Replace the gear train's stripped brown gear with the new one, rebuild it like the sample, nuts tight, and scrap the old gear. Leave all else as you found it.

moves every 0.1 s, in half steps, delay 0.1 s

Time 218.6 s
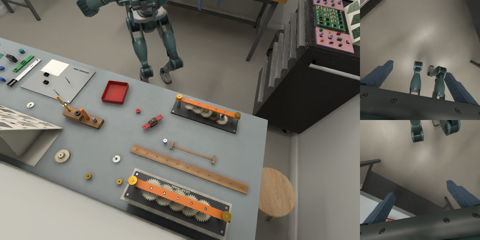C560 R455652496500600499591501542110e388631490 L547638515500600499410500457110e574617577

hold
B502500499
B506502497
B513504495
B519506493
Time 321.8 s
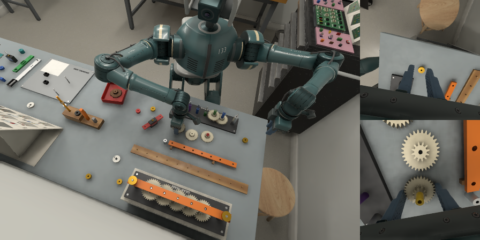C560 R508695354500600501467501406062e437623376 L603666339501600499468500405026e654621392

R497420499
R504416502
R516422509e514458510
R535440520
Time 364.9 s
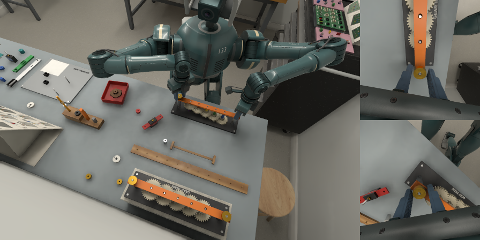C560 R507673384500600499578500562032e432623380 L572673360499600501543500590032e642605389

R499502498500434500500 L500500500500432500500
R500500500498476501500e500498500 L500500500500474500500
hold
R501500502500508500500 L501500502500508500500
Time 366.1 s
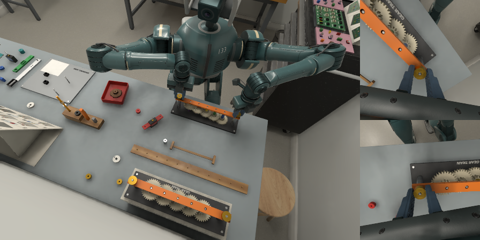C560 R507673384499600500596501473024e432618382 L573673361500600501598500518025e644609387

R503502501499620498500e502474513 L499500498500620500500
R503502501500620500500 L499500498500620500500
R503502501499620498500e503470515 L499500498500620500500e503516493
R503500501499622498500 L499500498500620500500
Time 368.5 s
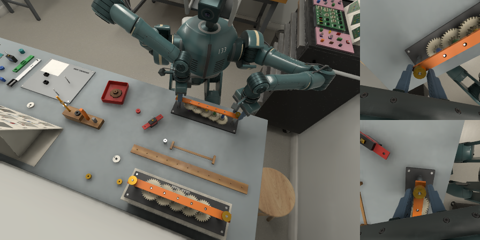C560 R506673383500600499501501600032e444584404 L573673359499600500456500590032e646629380

R500500500500402500500e475530473 L500500500500400500500
R499500498500382500500 L500500500500382500500
R499500498500380500500 L500498500500380500500
R502500499500380500500 L500500500500380500500e499482506
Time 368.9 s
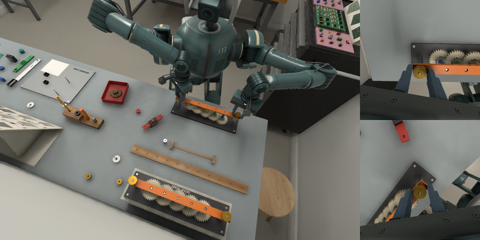C560 R506673383501600499437501577032e440589400 L574673359499600499409500541032e646627380

R500500500500382500500e484534477 L499500498500380500500
R500500500500382500500 L500498500501380502500
R500500500500380500500 L500500500501380502500
R500500500500380500500e487532480 L499500498500380500500e500482507
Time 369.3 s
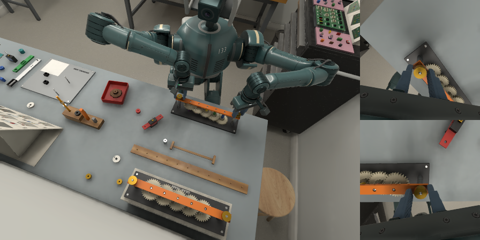C560 R507673382501600500400501500032e436597394 L575673359500600499411500455032e646624382

R498500501500382500500 L499500498500380500500
R500500500500380500500 L500500500500380500500
R500502500500380500500e493530483 L501502502500380500500e498480508
R500500500500382500500 L501500502500382500500
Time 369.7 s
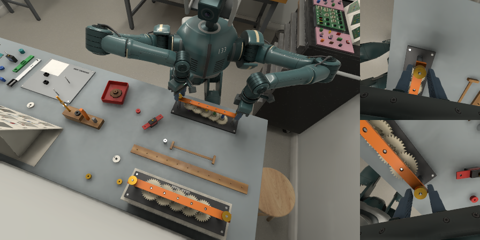C560 R508673382500600501437501423032e434605389 L575673360501600500479500402032e646620383

R500500500500380500500 L500498500500380500500
R500500500500380500500e496528486 L500500500500380500500e497480507
R500502500500380500500 L500500500500380500500
R501500502500382500500e498524487 L500500500500380500500
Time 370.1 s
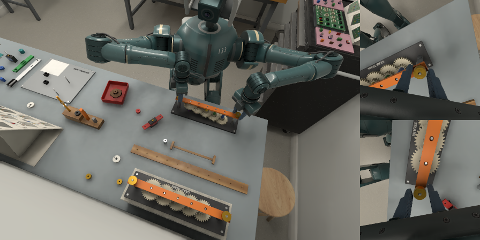C560 R508673383500600500520500402032e432611386 L574673361501600500562500422032e645616384

R500500500500380500500 L500500500500380500500
R500500500500380500500e498524487 L500500500500380500500e494476509
R500502500500382500500 L501500502500380500500
R500502500500380500500 L500498500500380500500
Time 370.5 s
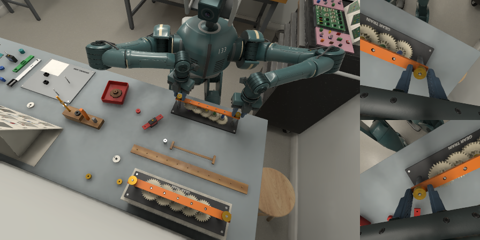C560 R508673384499600500589500454032e432617383 L573673361500600501600500500032e644612386

R500500500501380502500e502522489 L500500500500382500500e491476511
R500500500500382500500 L499500498500380500500
R501500502500382500500 L500500500500380500500
R500500500500380500500e504522488 L500500500500380500500e491474511
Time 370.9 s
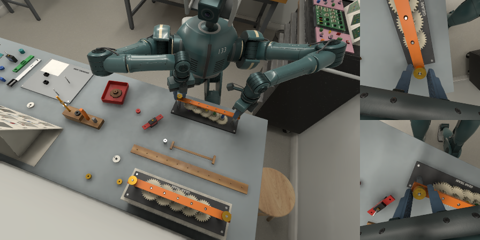C560 R507673384500600499592500539032e432622381 L573673360499600501563500577032e643607388

R500500500500388500468 L500500500500388500468
R500500500500430500500 L500498500500430500500
hold
R501500502500496500500
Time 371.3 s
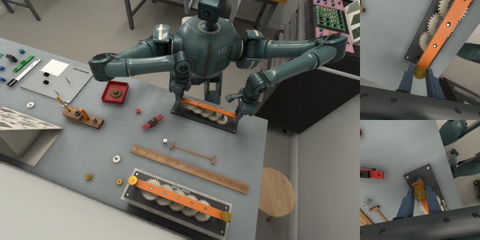C560 R506673383500600499550500587024e432627379 L573673359499600500504500600025e641602390

R501500502500508500500 L500498500500508500500
R501500502500550500500e503484505 L500500500500550500500
R501502502500596500500 L500500500500594500500
R501502502500618500500 L500498500500616500500e508522490
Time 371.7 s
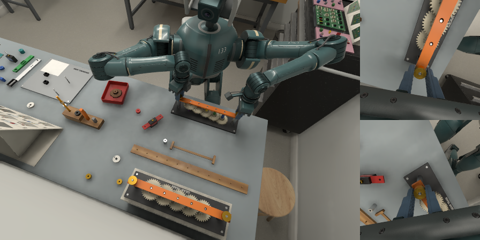C560 R506673384500600499561501579023e432626379 L573673359499600500519500598025e642603390

R501502502500622500500e502472511 L500498500500618500500
R501502502500622500500 L500498500500620500500
R501502502500622500500e501472512 L501500502500620500500
R501500502500622500500 L500500500500620500500
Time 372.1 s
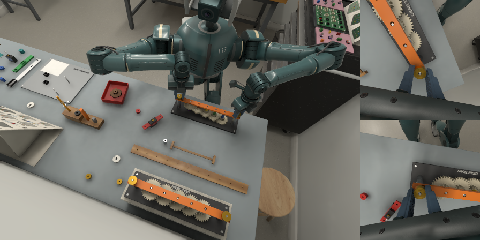C560 R507673384499600500600501493023e432621381 L573673361500600501592500539025e643608387

R501500502500622500500 L500500500500620500500e502518492
R504500502500624500500e503470512 L500500500500620500500
R504500502500624500500 L500500500500620500500
R504500502500622500500e504468514 L500500500500620500500
